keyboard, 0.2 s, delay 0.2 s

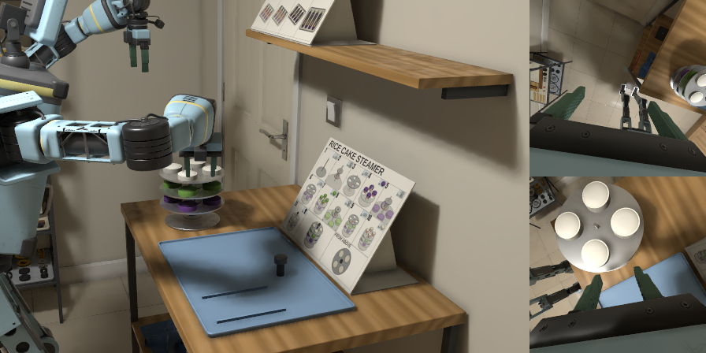R -163 534 1625, -4 91 42, 99 0 11, 56. L -409 321 2088, 0 100 0, 48 0 -88, 110. Base. Camera 725, 1 32 95, 100 -2 0

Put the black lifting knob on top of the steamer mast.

R> d20 f9 s24 k2 q8 l1
